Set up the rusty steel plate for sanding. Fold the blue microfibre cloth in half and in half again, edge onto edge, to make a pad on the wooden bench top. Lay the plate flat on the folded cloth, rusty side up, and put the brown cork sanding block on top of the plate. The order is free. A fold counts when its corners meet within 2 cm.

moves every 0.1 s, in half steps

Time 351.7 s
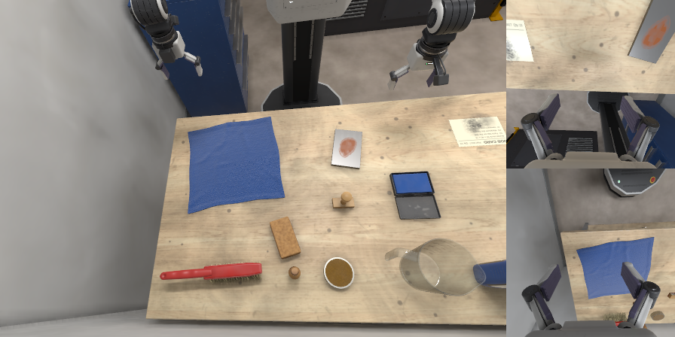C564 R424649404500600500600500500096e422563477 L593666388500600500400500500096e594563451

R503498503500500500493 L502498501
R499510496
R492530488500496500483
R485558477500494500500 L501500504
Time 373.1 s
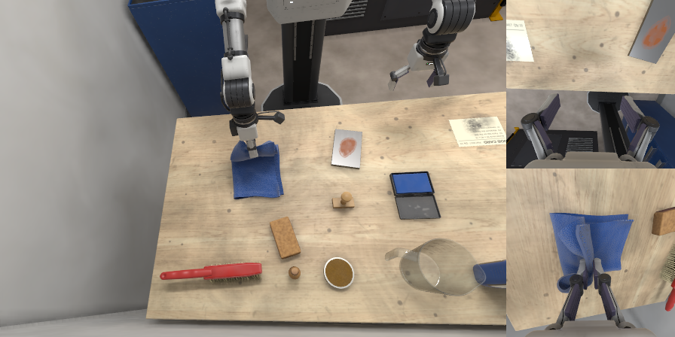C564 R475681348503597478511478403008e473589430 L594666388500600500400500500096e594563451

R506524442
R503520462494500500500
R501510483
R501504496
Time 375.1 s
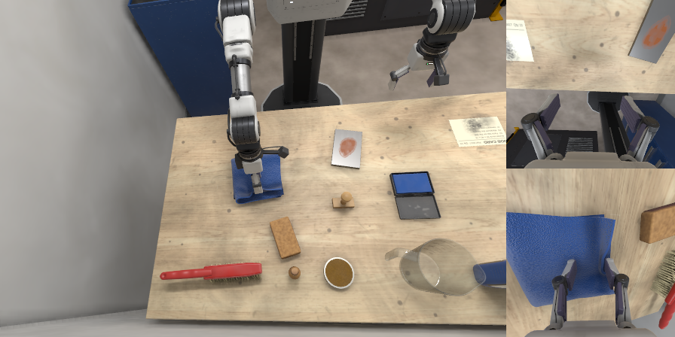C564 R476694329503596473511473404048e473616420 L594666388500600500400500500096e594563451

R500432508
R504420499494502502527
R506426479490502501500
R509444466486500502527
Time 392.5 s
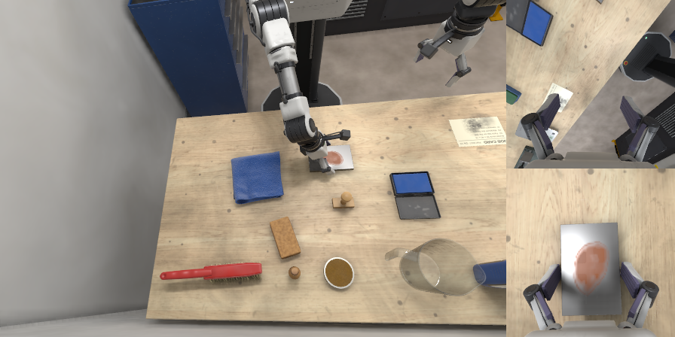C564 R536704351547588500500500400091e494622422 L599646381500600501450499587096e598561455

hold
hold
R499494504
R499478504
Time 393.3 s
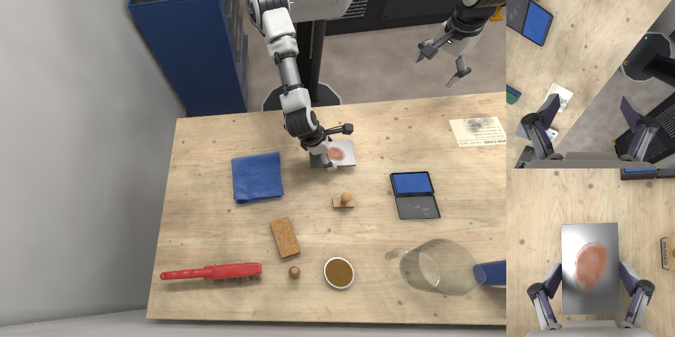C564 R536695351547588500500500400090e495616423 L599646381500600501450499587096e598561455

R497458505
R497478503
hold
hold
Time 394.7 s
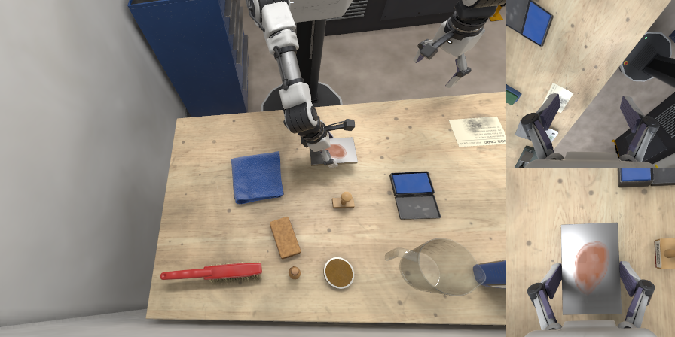C564 R536692351547588500500500400090e495613424 L599646381500600501450499587096e598561455

R466490497500520500500
R450488494499530498500
R442488494499536498500
R438488493500540500500
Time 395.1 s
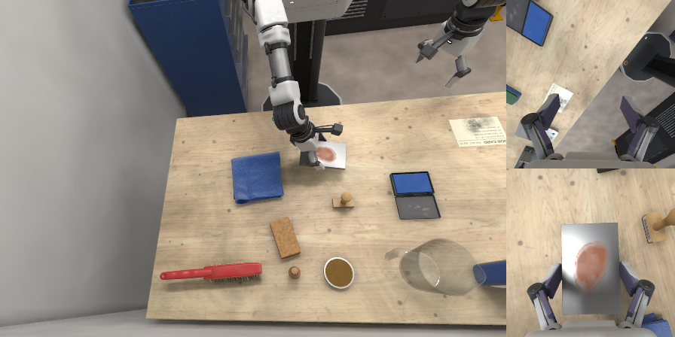C564 R527691349546588490479500402090e491607425 L599646381500600501450499587096e598561455

R435488492500540500500
R437488491500540500500
R437488491500540500500
R437488491500540500500
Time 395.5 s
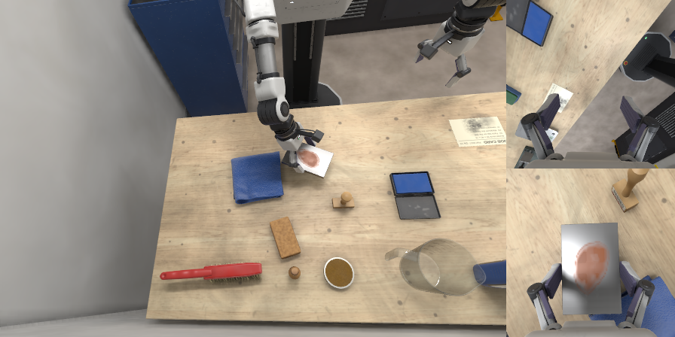C564 R515691346542588478452501412090e486601426 L599646381500600501450499587096e598561455

R439488491500540500500
R439488491500540500500
R437488491500540500500
R437488491498542501500
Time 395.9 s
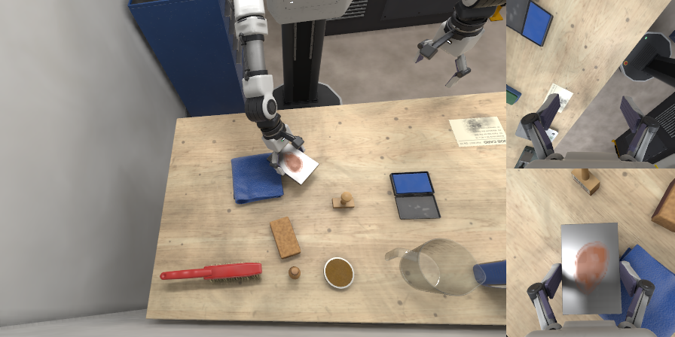C564 R503691344534588468430501428090e481597427 L599646381500600501450499587096e598561455

R439490491498540501500
R437488491498540501500
R439488491500540500500
R440488493500542500500
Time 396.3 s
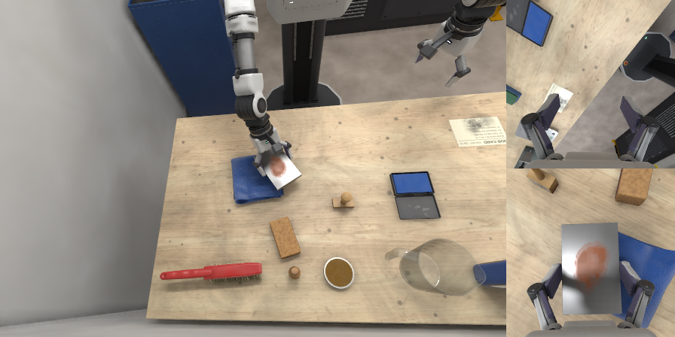C564 R491690341524588460413501451090e477594427 L599646381500600501450499587096e598561455

R439488491500542500500
R439488491499540502500
R441492492499540502500
R450498494498538501500
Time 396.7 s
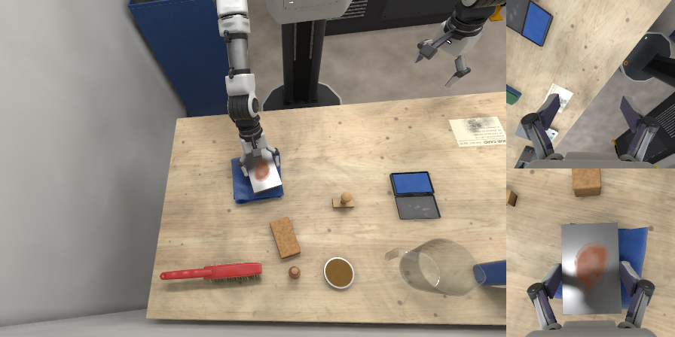C564 R479690339511589455403501477090e473594427 L599646381500600501450499587096e598561455

R459506495498534501500
R470522498498522501500
R479534500
R490536503
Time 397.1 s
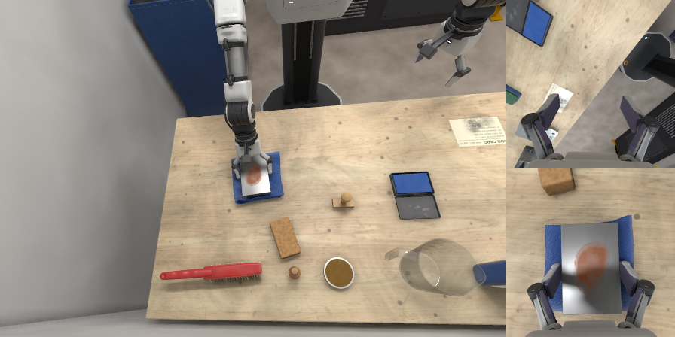C564 R473697337506589454401501489090e471598426 L599646381500600501450499587096e598561455

R497524503
R501508504
R502498506
hold
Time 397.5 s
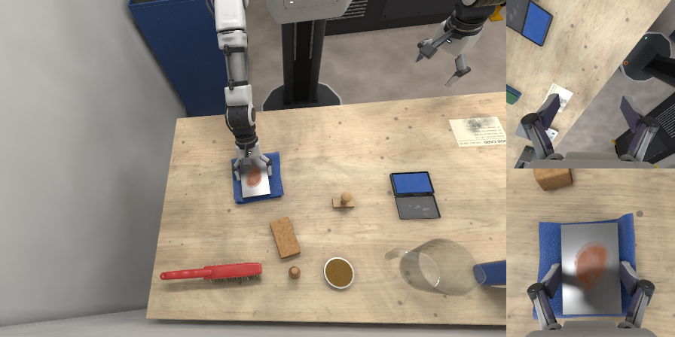C564 R473699337505588453401500489090e470600424 L599646381500600501450499587096e598561455

hold
hold
R501494504500500500505
R501500504500500500510
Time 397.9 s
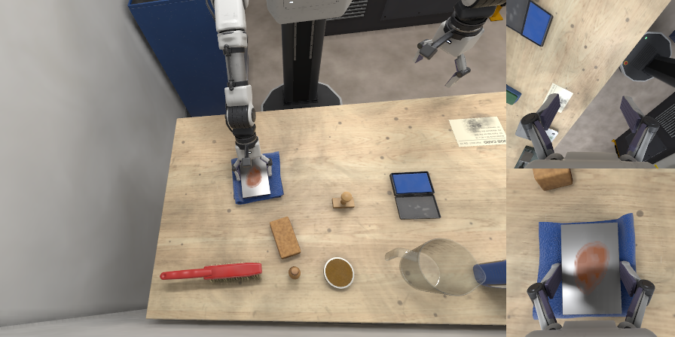C564 R473699337505588454401500489093e470600424 L599646381500600501450499587096e598561455

R501498504
R499496504
R499476502
R500458500
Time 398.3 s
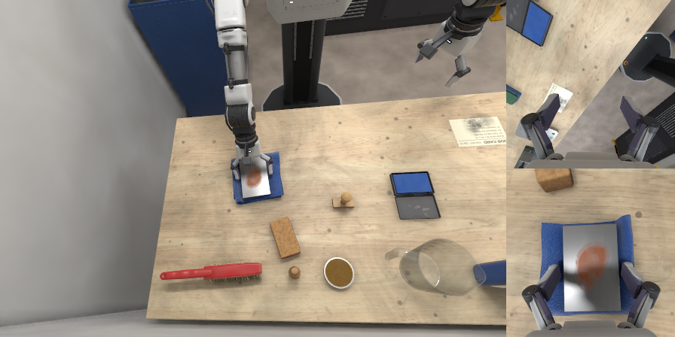C564 R473697337505588453401500489096e470600425 L599646381500600501450499587096e598561454

R505440490498498501500
R514436475494496500500
R526450453485492498500
R533468434478490496500
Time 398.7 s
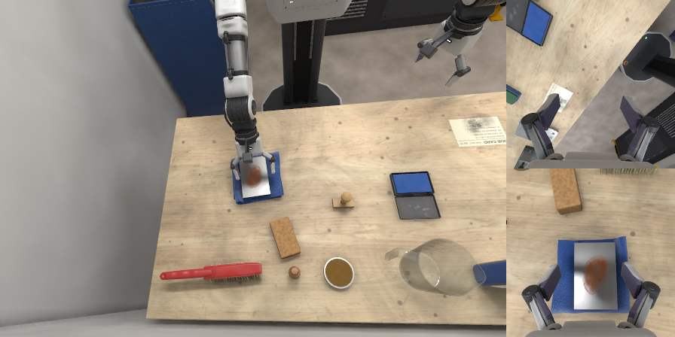C564 R477687331508585448401500486096e472596426 L599646381500600501450499587096e598561454

R536486429476490497500
R530492437479490498500
R524494453482492497500
R516494470487494498500
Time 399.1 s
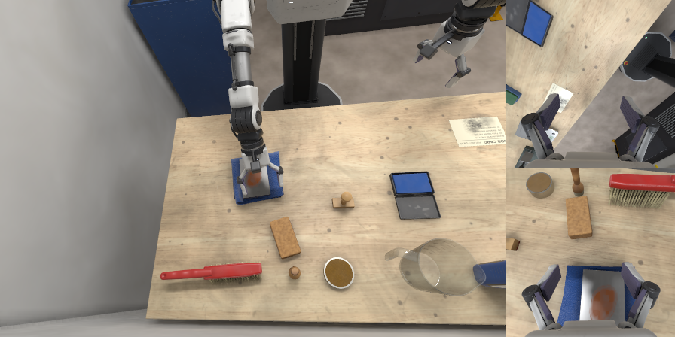C564 R482685319512578439402500480096e474604423 L599646381500600501450499587096e598561454

R509496487
hold
hold
hold
hold
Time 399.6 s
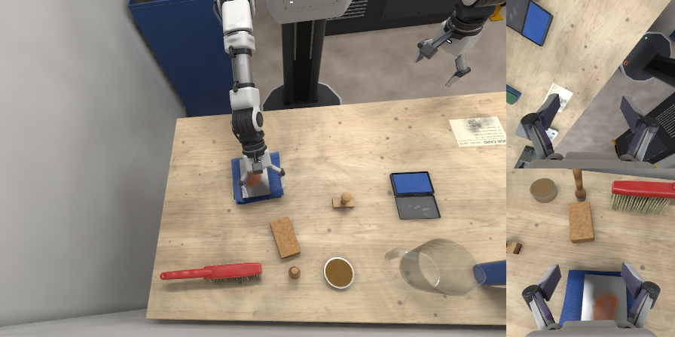C564 R483685318513577438402500479096e474606422 L599646381500600501450499587096e598561455

hold
R499500502
hold
hold
R501498502
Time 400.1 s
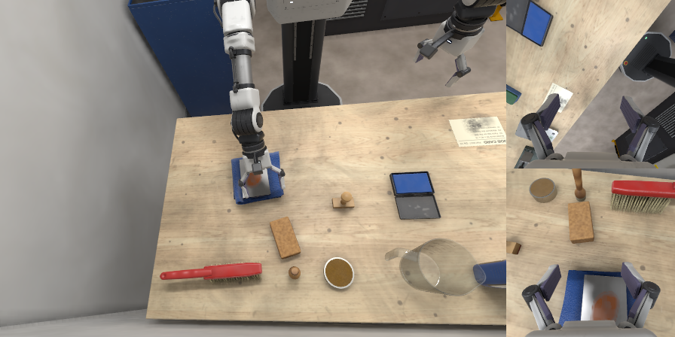C564 R483685318513577437402500479096e474606422 L599646381500600501450499587096e598561454

hold
hold
R499496504
L501504502
Re498514499 L501510502e500518492
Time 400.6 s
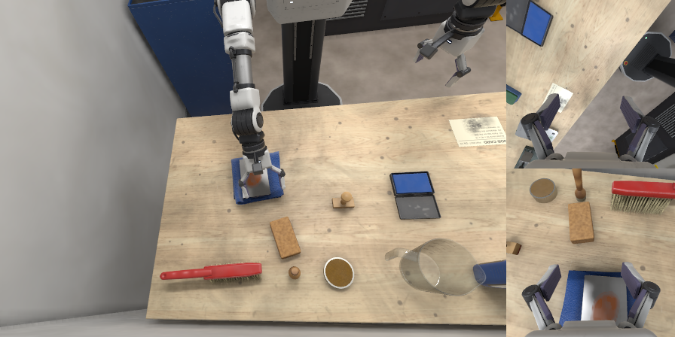C564 R483685318513577437402500479096e474606422 L599647381500600501450499587096e598561454

Re498520501 L499516502e500526494
Re499522502 L499522502e498532494
R499496502e499522502 L499526502e498534494
Re499526502 L501532504e500540494
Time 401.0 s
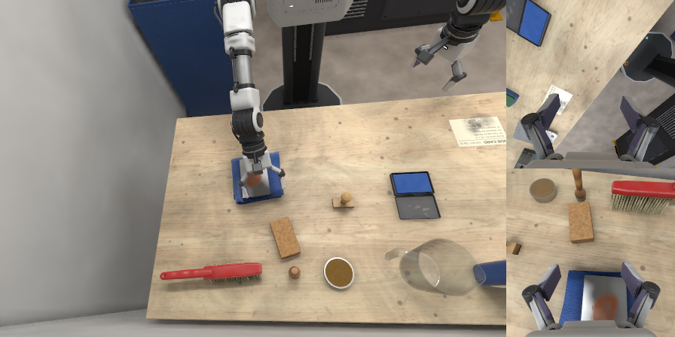C564 R483685318513577437402500479096e474608423 L599651381500600501450499587096e598565454

Re499528504 L501536504e500544494
Re499530504 L501538502e500548494
R501496504e499532504 L499542502e498550492
Re499534504 L499546502e498552492
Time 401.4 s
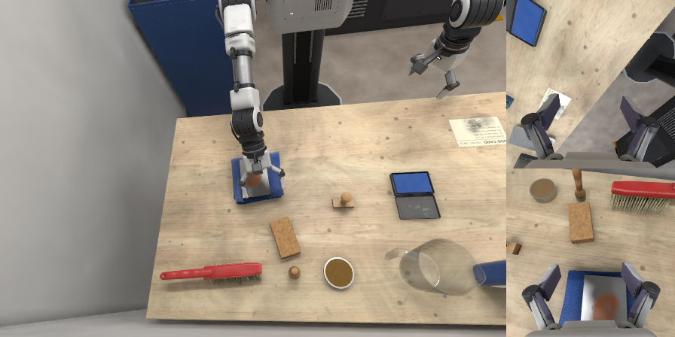C564 R483685317513577437402500479096e474612425 L599659381500600501450499587096e598573454

Re499534504 L499546502e500552492
Re499536504 L501546502e500552492
Re499538504 L501544502e500552492
R499498502e499538504 L499544502e500552494
